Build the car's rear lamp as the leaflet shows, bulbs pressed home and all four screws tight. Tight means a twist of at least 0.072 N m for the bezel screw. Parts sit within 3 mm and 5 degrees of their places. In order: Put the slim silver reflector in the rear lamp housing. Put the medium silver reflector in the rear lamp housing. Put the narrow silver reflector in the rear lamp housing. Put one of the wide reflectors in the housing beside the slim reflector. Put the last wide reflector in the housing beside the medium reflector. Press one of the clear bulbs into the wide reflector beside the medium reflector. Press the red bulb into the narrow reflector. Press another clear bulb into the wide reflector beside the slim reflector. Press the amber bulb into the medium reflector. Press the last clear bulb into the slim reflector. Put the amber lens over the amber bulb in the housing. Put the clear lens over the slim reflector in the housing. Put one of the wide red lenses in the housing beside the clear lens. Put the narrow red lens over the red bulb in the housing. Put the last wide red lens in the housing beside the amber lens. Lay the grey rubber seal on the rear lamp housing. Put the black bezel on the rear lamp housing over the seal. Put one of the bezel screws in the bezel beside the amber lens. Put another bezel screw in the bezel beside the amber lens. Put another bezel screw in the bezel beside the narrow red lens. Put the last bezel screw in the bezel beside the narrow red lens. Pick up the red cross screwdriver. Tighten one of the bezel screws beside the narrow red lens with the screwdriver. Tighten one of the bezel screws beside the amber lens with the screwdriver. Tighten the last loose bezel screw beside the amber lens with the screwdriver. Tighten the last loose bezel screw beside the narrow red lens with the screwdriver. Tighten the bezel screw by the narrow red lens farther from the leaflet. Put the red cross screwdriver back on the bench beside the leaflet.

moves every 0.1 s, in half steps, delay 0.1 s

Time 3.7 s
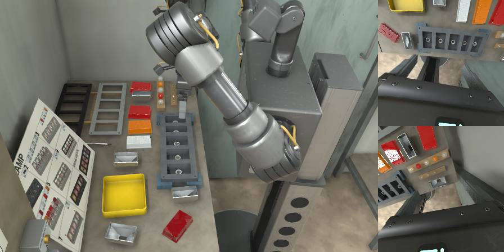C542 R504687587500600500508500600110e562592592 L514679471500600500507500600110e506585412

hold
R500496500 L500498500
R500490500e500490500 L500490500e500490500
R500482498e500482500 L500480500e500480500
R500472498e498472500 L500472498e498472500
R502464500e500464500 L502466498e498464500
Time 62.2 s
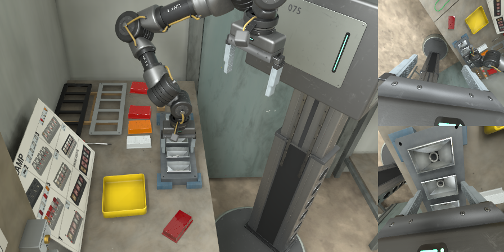C542 R511730470500600500400500493091e471633512 L548612411500600500430500571110e588519366

R487486552500500500496
R486496569500500500488
R481502586
R477502598500500500490
R473500605
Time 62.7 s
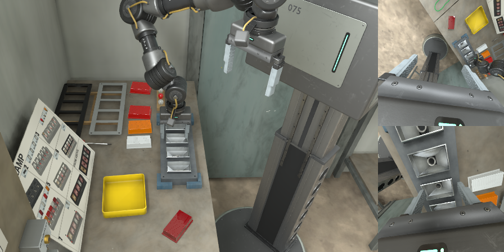C542 R507728488500600500400500494072e473624529 L548612411500600500430500571110e588519366

R473500607500500500493
R471500606
R471500606500500500492
R472500609
R473502611500500500492
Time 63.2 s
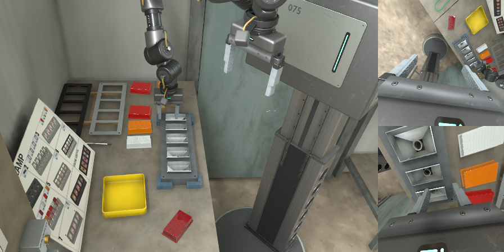C542 R499728517500600500400500493056e480609551 L548612411500600500430500571110e588519366

R473502611
R474502603498500499495
R477502593
R480500573500500500497
R487500552
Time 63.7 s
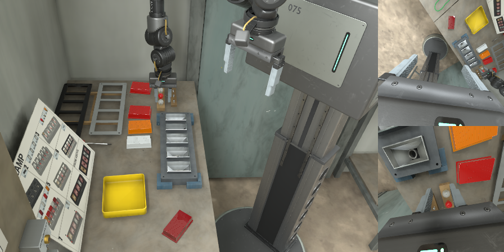C542 R493728544500600500400500493039e485598559 L548612411500600500430500571110e588519366

R490500535
R494498519
R497498510
hold
R500500500
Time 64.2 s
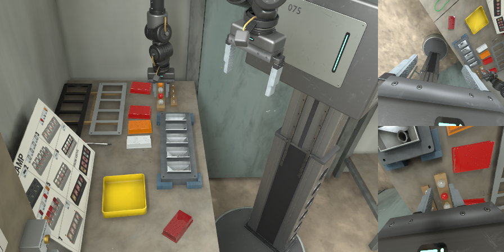C542 R491728551500600500400500493040e486596560 L548612411500600500430500571110e588519366

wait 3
R501510498
R501520498
R499530498
R499536496
R501532498
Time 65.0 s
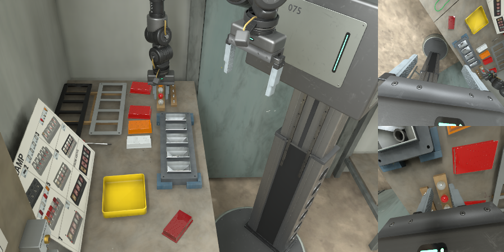C542 R491732551500600500400500493040e486600559 L548612411500600500430500571110e588519366

R500524500
R500514500
R500508500
hold
hold
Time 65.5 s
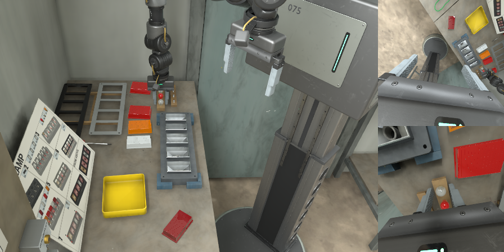C542 R491738550500600500400500493040e485606557 L548612411500600500430500571110e588519366

R500500500499500502478
hold
hold
hold
hold
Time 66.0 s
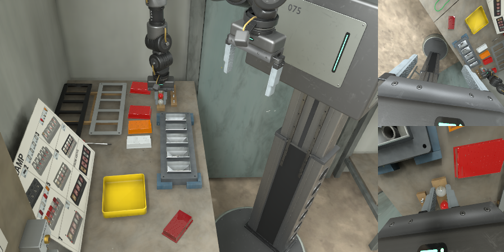C542 R490738550500600500400500493024e485606557 L548612411500600500430500571110e588519366

hold
R500484500
R502468501
R502450501
R503438497
R503440488
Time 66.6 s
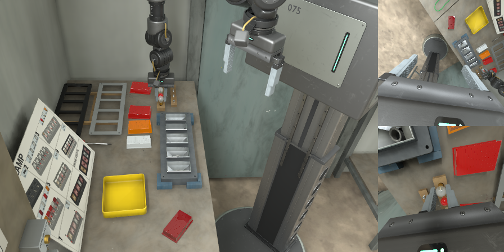C542 R491732551499600500400499493024e486600559 L548613411500600500430500571110e588519366

R506454479
R509472463
R512488445
R518500426
R523504409
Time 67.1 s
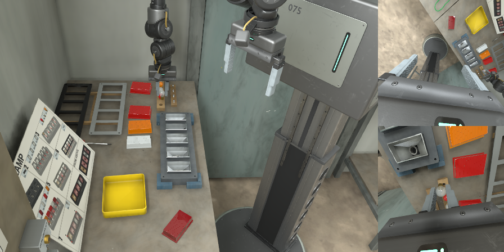C542 R493722543499600500400499493024e487592562 L548612411500600500430500571110e588519366

R526502397
R528496391
R529496388e470554454
R530498390501500498500
R528502390
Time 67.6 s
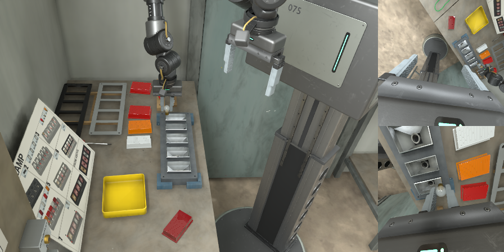C542 R499722516500600500400500494024e482603554 L548612411500600500430500571110e588519366

R534506391
R533504389
R529502394
R526500404
R522500417
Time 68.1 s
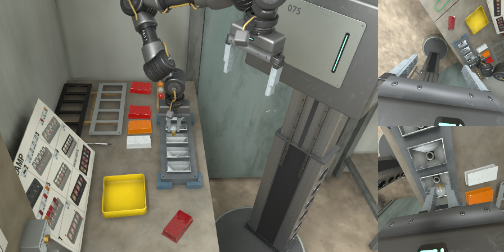C542 R507722486500600499400500493024e473622531 L548612411500600500430500571110e588519366

R517508434
R514518452
R508526473
R501530490
R499524498
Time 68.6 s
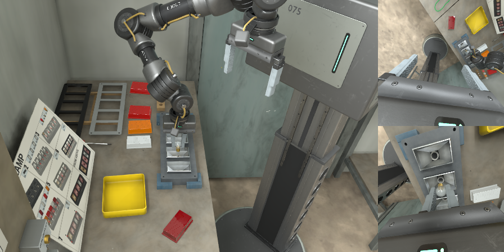C542 R511726470500600500400500493024e471631512 L548612411500600500430500571110e588519366

R502514501
hold
hold
hold
hold
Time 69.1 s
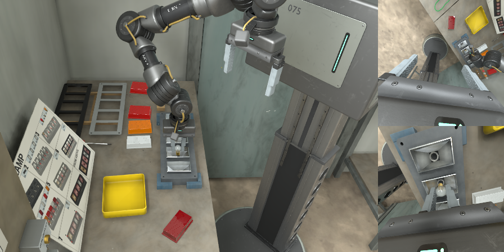C542 R511729470500600500400500493024e472633513 L548612411500600500430500571110e588519366

hold
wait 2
R500508500501500504492
R502516501502500509500
R502518501
R502516501e503504497
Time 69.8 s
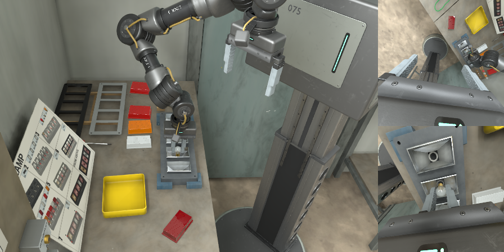C542 R511732470497600501400497493024e472635511 L548612411500600500430500571110e588519366

R500512500
R500510500
R502510501
R501514502
R501514502
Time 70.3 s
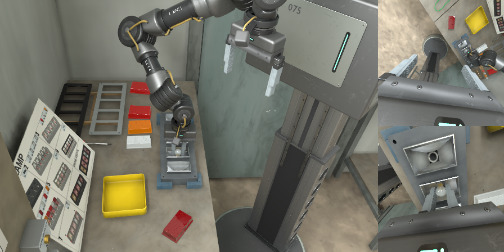C542 R511735470496600500400496494023e473636511 L548613411500600500430500571110e588519366

R502512501
hold
R502504501500500500500
hold
hold
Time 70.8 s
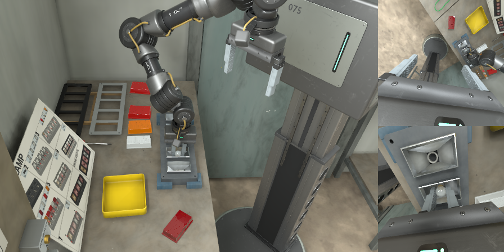C542 R511737470496600500400496493024e474637511 L548612411500600500430500571110e588519366

R501502502
R501500502
R501498502
R501496502
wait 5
R501498502
R501500502500500500515
R501500502500500500510
hold
R500500500
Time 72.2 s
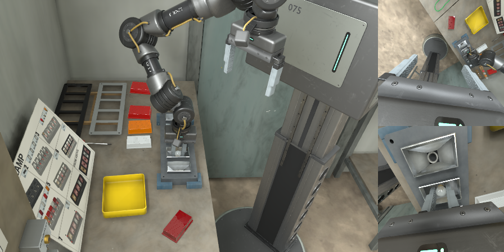C542 R511737470496600500400496493031e474637511 L548612411500600500430500571110e588519366

R501498498
R501486498
R500472500
R500462506
R498458514
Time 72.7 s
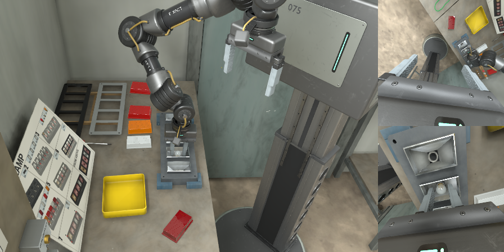C542 R511734470496600500400496493034e473636511 L548612411500600500430500571110e588519366

R492468527
R490482541
R484494560501500498500
R480500573501500498504
R479502586
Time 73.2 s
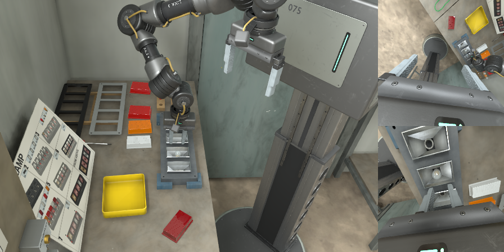C542 R509727479496600500400496493034e472629522 L548613411500600500430500571110e588519366

R478502596
R477500598499500498500
R477498598
R477498598
R476500601
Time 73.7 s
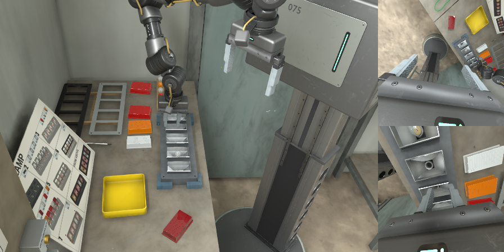C542 R504727504498600500400498494038e479615546 L548612411500600500430500571110e588519366

R476500601
R475500605501500498500
R475502605
R476504603
R478502602499500498500
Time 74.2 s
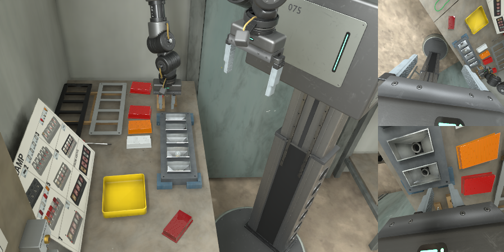C542 R497728535499600501400499494038e485599559 L548612411500600500430500571110e588519366

R477498598499500498504
R479498586
R480500573
R485500552500500500497
R492500535
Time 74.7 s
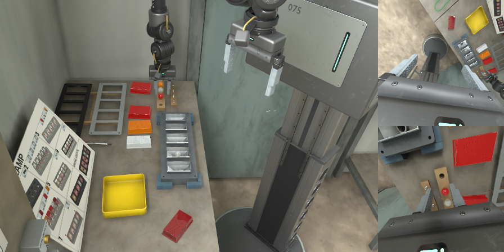C542 R491728557500600500400500493042e487595561 L548612411500600500430500571110e588519366

R496500520
R497500510
hold
R499500502
hold
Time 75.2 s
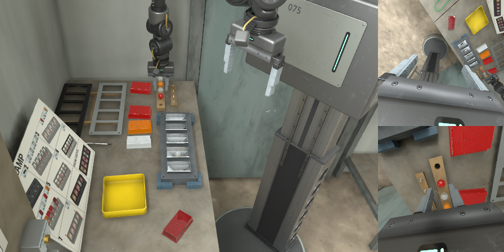C542 R490728562500600500400500493039e487595561 L548612411500600500430500571110e588519366

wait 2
R502510499
R502522499
R501532498
R498536499
R500532500502500501500
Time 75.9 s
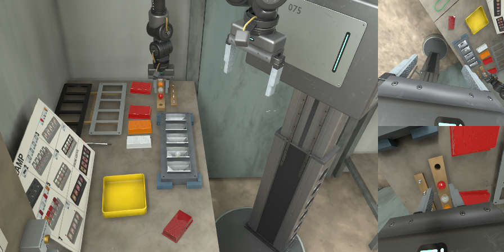C542 R490733562500600500400500493039e486602560 L548612411500600500430500571110e588519366

R500524500
R500512500
R500506500
R500502500
hold
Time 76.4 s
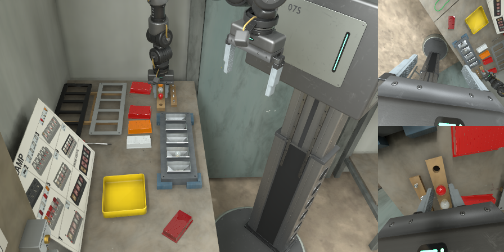C542 R490738562500600501400500493039e486605559 L548612411500600500430500571110e588519366

R500500500500500500479
hold
hold
hold
hold
hold
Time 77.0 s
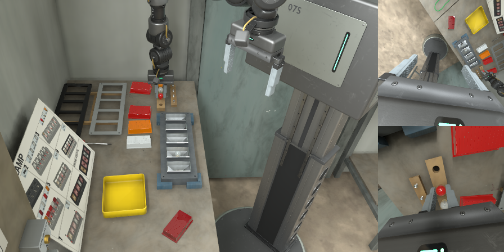C542 R490738562500600501400500493024e486605559 L548612411500600500430500571110e588519366

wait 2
R500486500
R501468498
R501450498
R499440496
R505440489
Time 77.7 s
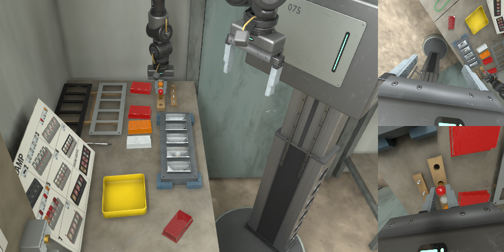C542 R490729562500600501400500493024e487596561 L548612411500600500430500571110e588519366

R513452479
R519472464
R523488450
R529498431
R534500414
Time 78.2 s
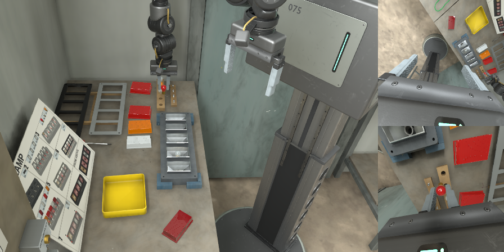C542 R494722553500600501400500493024e488589562 L548612411500600500430500571110e588519366

R542500406
R545500405
R541500412
R533502424498500499500
R526512439e485542475
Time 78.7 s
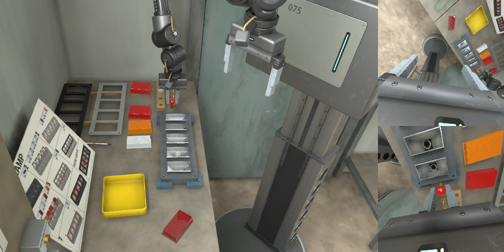C542 R504722529500600500400500493024e485597560 L548612411500600500430500571110e588519366

R519522456e483542472
R509528471e490538478
R510532488
R505524497
R502514501
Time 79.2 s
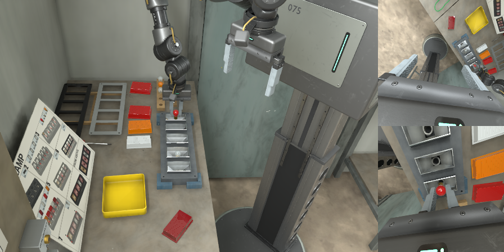C542 R508728520500600500400500493024e483607554 L548612411500600500430500571110e588519366

R500506500
hold
hold
hold
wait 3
R499510504501500502492
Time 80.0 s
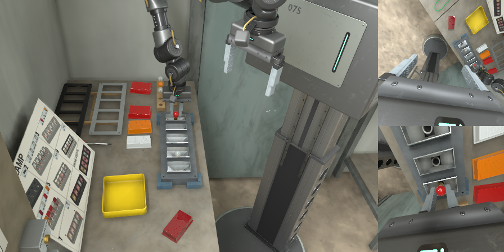C542 R508729520500600500400500493024e482609553 L548612411500600500430500571110e588519366

R498518506503500503500
R499518504
R499514502502500501500
R502510501
R502508501
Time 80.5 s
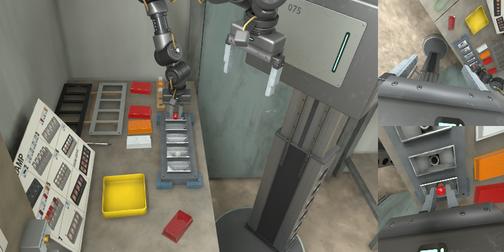C542 R508733521499600502400499493024e482612552 L548612411500600500430500571110e588519366

R500510500
R499514502
R501514502
R501512502
hold
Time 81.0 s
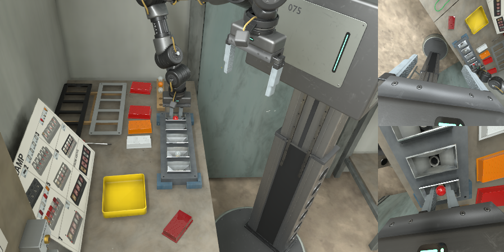C542 R508736521499600501400499493024e482615551 L548612411500600500430500571110e588519366

hold
hold
hold
R501502504
R501500504
R501498504
R501496504
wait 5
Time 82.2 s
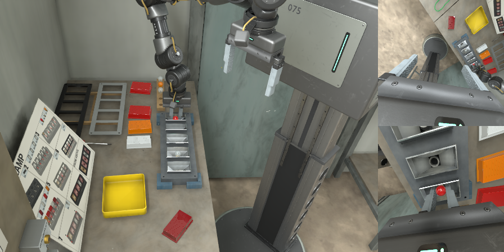C542 R508736521499600501400499493024e482615551 L548612411500600500430500571110e588519366

R501498504
R501498504502500501515
R501500504502500501510
hold
R501498502500500500500
R500496500
R500486500
R498472501
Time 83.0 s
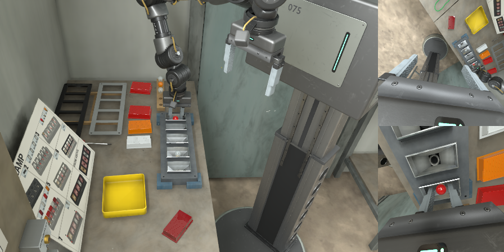C542 R508736521499600502400499493034e482614551 L548612411500600500430500571110e588519366

R496458507
R494456515
R489470530
R484486545498500499504
R478496567
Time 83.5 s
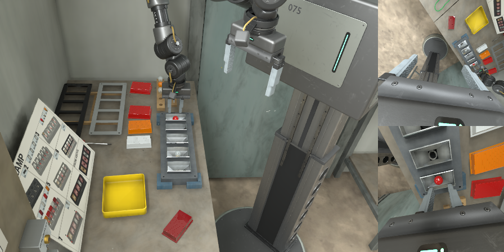C542 R506727525499600502400499493034e483605556 L548612411500600500430500571110e588519366

R474500582501500498503
R468504595
R465506604498500499500
R461504605
R459504603
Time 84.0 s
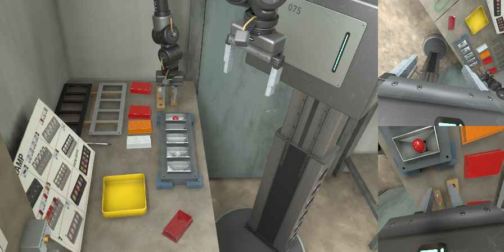C542 R499728548500600501400500493037e486597560 L548612411500600500430500571110e588519366

R465502590500500500505
R472502575
R479500558500500500500
R486500542
R491498524
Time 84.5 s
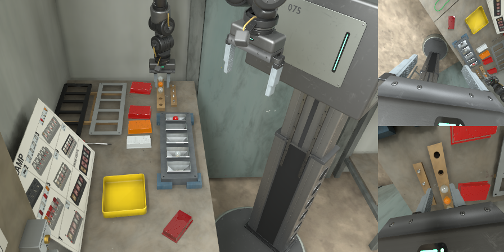C542 R491728570500600500400500493042e487596562 L548612411500600500430500571110e588519366

R494498513
R498498506
R499500502500500500503
hold
hold
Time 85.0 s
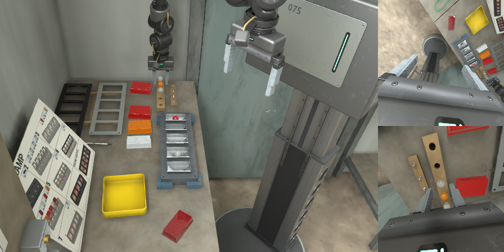C542 R489728574500600500400500493044e488596562 L548612411500600500430500571110e588519366

R500500500500500500495
hold
hold
hold
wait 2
R502508499
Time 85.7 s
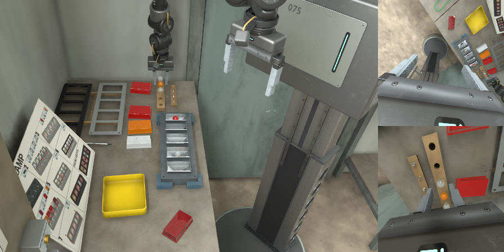C542 R489728574500600500400500493040e488597562 L548612411500600500430500571110e588519366

R502520499
R501532498
R501536498500502500500
R501532498
R502522501
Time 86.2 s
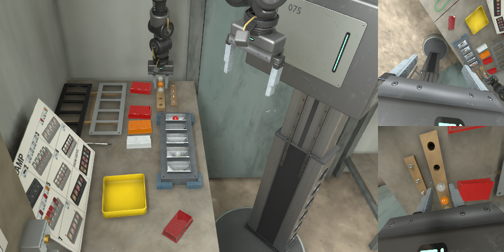C542 R489734574500600500400500494040e487603560 L548612411500600500430500571110e588519366

R502514499
R502506499
hold
hold
R500500500500500500478
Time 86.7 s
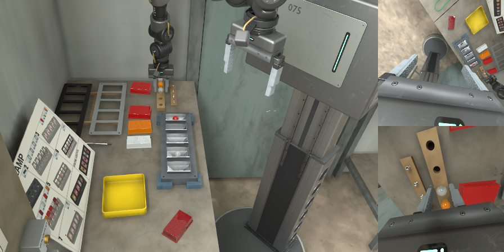C542 R490738573500600500400500494040e487607559 L548612411500600500430500571110e588519366

hold
hold
hold
hold
hold
R501486498
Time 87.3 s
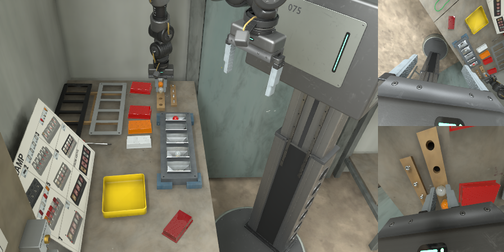C542 R489738573500600500400500494024e487607559 L548612411500600500430500571110e588519366

R499470498
R499452498
R501440498
R502442492
R505452485
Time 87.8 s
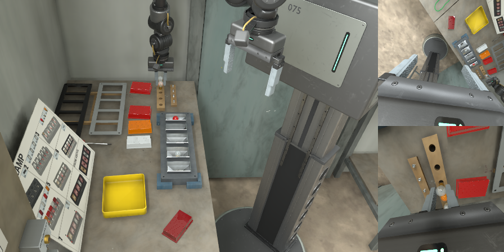C542 R489726573500600500400500494024e488594562 L548612411500600500430500571110e588519366

R507468469
R510486451
R515498434
R519500420
R526500405
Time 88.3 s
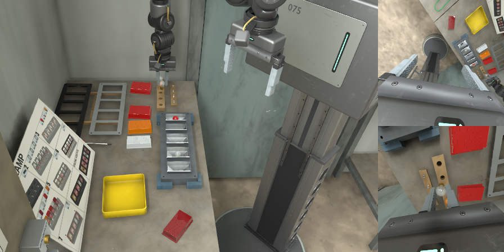C542 R493722558500600500400500494024e488589563 L548612411500600500430500571110e588519366

R529502396
R529502394
R529500394
R529500394
R527500393
